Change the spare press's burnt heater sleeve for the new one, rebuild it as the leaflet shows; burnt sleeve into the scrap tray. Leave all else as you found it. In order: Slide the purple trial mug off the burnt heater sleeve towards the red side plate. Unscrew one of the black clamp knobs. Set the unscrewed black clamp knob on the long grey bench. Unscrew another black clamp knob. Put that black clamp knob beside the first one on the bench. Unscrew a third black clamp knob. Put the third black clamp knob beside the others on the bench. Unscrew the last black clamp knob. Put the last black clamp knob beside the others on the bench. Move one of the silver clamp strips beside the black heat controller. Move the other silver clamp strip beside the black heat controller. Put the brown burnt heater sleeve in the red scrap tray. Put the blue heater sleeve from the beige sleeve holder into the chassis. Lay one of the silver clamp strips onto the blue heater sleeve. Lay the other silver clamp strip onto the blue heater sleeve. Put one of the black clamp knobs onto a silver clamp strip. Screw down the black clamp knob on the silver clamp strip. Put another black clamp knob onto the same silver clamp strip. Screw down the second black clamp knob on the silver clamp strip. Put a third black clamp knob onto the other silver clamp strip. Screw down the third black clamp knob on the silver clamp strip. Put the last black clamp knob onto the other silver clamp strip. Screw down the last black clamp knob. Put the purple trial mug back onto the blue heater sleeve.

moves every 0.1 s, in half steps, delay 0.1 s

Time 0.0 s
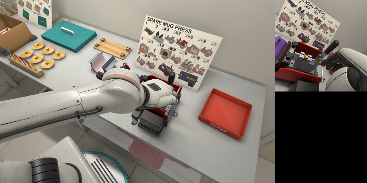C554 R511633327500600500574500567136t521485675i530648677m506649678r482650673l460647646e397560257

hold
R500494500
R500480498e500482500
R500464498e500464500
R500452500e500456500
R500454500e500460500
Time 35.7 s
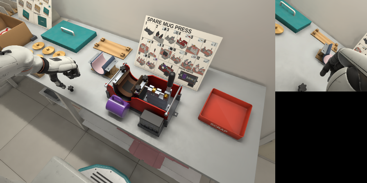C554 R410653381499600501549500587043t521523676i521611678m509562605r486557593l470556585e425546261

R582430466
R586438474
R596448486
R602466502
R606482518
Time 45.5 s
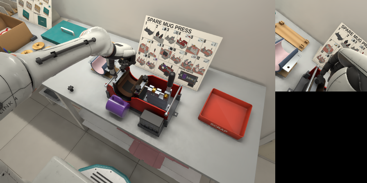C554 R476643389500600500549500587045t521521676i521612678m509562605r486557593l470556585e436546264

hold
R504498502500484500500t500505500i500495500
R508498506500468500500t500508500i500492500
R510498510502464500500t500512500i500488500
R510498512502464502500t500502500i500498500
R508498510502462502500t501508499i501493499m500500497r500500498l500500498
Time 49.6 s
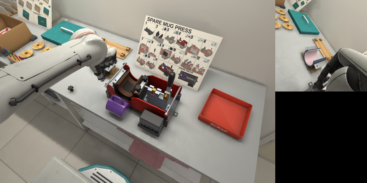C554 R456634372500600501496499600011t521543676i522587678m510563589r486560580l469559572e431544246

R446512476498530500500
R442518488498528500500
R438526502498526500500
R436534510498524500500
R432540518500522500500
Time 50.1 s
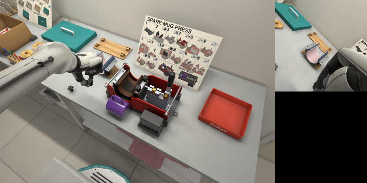C554 R440639369500600500524500597011t521543676i522587678m510563589r486560580l469559572e429545236

R426546526500522500500
R420550532500522500500
R416554534500522500500
R424566530502520502500
R440582522502516502500
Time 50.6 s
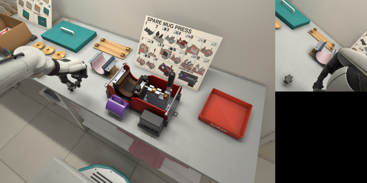C554 R419653377501600499543500590011t521543676i522587678m510563589r486560580l469559572e429544251

R466582512502510502500
R488572504
R502550498
R504532498t502516495i502484495m500501500r500502499
R504516498t501508498i501492498r500501500
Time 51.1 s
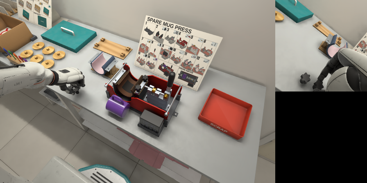C554 R412672379500600500548500587011t521543676i522587678m510563589r486560580l469559572e424547266

Rt500499500i501500500m500499500r500499500
R502498496500502500500i500501500m500499500r500499500
Rt500498500i500502500
Rt500498500
Rt500497500i500503500
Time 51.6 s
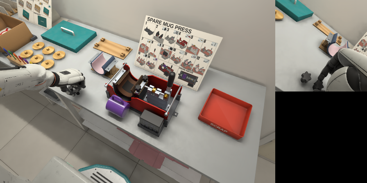C554 R412673379500600500549500587014t522541676i522590678m510563589r486560580l469559572e424547268

Rt500493500i500508500m500499506r500499502l500500503
Ri499508500r500498509l500499505
Ri499506500m499498510r500498507l501497509
Rm499500509r500499505l501498505
Rm499500509r500500503
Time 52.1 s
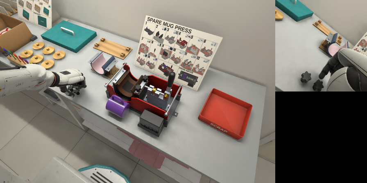C554 R412673379500600500549500587024t521534676i521599678m509561598r486558587l469557579e424547268

Rm500502505r500500503l500500502
Rm500501503r500500503
Rr500500503l500500502
Rr500500503l501500502
Rm500500501r500500503
Rl501499501
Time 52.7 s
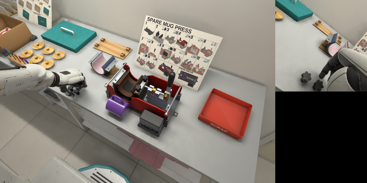C554 R412673379500600500549500587026t521534676i521599678m509562605r486557592l469557583e424547268

R500482500l500499501
R502456498t500499500i500501500l500499501
R512428494t500493500i500507500
R526410490t500488500i500512500
R542402486t500489500i500511500
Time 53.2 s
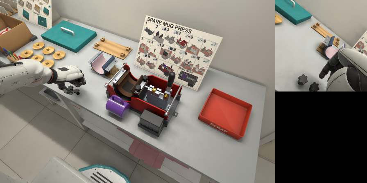C554 R413665379500600500549500587028t521532676i522601678m509562605r486557594l470555585e425546262

R556406480
R568414476
R576420476
R584440476
R598458474
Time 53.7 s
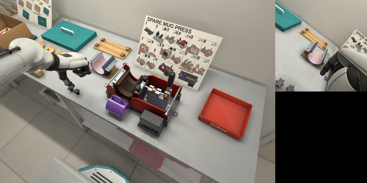C554 R428641374499600501549500587044t521521676i521612678m509562605r486557594l470555585e430544245

R604480472
R610494472
R608502474500500498500
R608502476
R610500474
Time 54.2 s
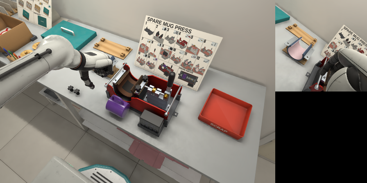C554 R456636367499600500549500587044t521521676i521612678m509562605r486557594l470555585e429544237

R608502474
R608502474
R606502474
R596502476
R576502482
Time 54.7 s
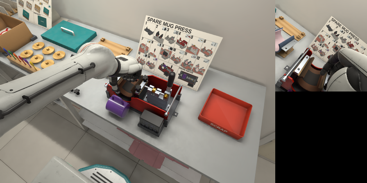C554 R486636360499600500549500587044t521521676i521612678m509562605r486557594l470555585e428544241

R548500488
R518500494
R502498498
hold
hold
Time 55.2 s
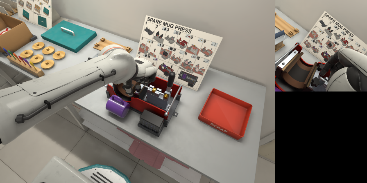C554 R497637358500600500549500587044t521521676i521612678m509562605r486557594l470555585e430544244

hold
hold
R500500500
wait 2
R500502498
R500512498
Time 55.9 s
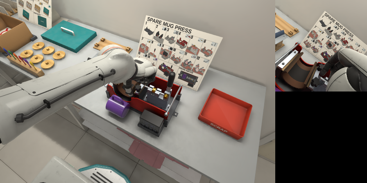C554 R497637358500600500549500587044t521521676i521612678m509562605r486557594l470555585e430544244

R500524498
R500530498
R498528496
R494516490
R486504484
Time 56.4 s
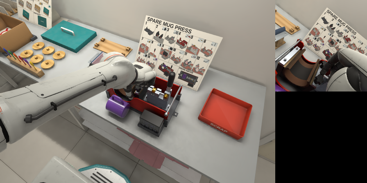C554 R497643357500600500549500587044t521521676i521612678m509562605r486557594l470555585e431544245

R470498486
R456500488i500496500
R458500480i501490500
R474500468i501487500
R502500462i500485499
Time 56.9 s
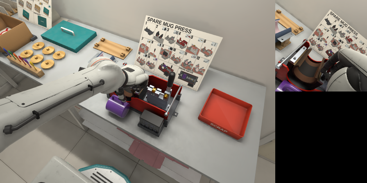C554 R488643354501600500549499587048t521521676i522619678m509562605r486557594l470555585e427544239

R528500464i499490499
R548498478
R554498494i498502500
R544500514i498507501
R526500528i498511501
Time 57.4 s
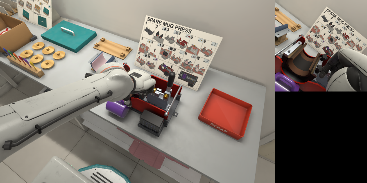C554 R497643349500600500549500587039t521521676i522600677m509562605r486557594l470555585e425544239

R498500534i499513501
R474500532i500513501
R454500522i501508501
R444500504i503500501
R454500484i503494500
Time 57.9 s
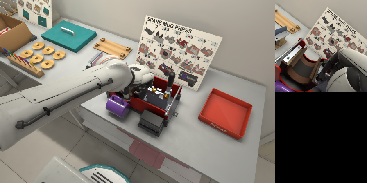C554 R493643356500600500550500587050t521521676i519623678m509562605r486557594l470555585e429544242

R474500470i503489500
R502500464i501487500
R526500464i499488500
R548500476i498490499
R560498490i496498499
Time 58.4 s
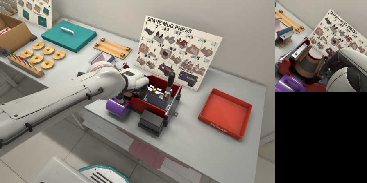C554 R490643349500600500548499588041t521521676i525605678m509562605r486557594l470555585e424545236

R550500512i496506500
R528502530i497511501
R500502536i497513501
R474500532i499513501
R452500520i501509501
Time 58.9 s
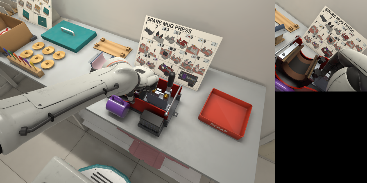C554 R498643353500600500549500587044t521521676i519612678m509562605r486557594l470555585e429544243

R444500504i502500501
R454500484i503493501
R472500470i503488500
R502500462i502486500
R528500464i500487499
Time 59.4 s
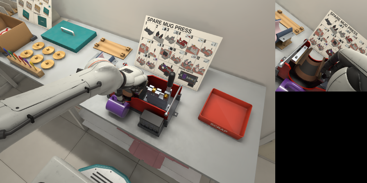C554 R488643352501600500549499587048t521521676i523618678m509562605r486557594l470555585e426544238

R548500476i498491499
R558498494
R548500514i497507501
R528502528i497512501
R498502534i497515502
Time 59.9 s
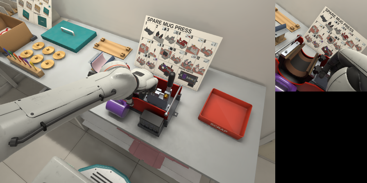C554 R498643350500600500549500587039t521521676i522600677m509562605r486557594l470555585e427544240

R474500534i498513501
R454500522i501509501
R446500504
R454500484i503494500
R472500470i503489500
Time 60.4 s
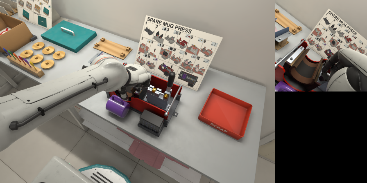C554 R490643355501600500549500587051t521521676i520624678m509562605r486557594l470555585e428544241

R502500462i502486500
R528500464i500486499
R548500476i498489499
R562502486i493492499
R552500510i496506501
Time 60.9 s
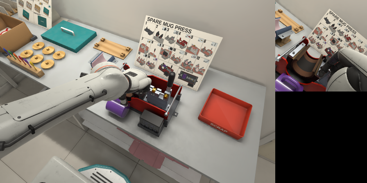C554 R493643348500600501547499588038t521521676i525600677m509562605r486557594l470555585e425545237

R530502528i496511501
R498502536i497512501
R474500532i498512501
R452500520i500508501
R444500504
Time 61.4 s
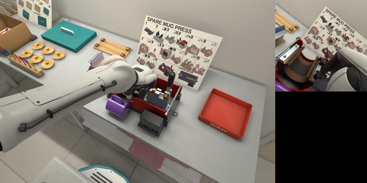C554 R496643355500600500550500587048t521521676i518618678m509562605r486557594l470555585e429544243

R454500484i503493500
R474500470i502490500
R504500462i501489500
R528500466i500494500
R546500480
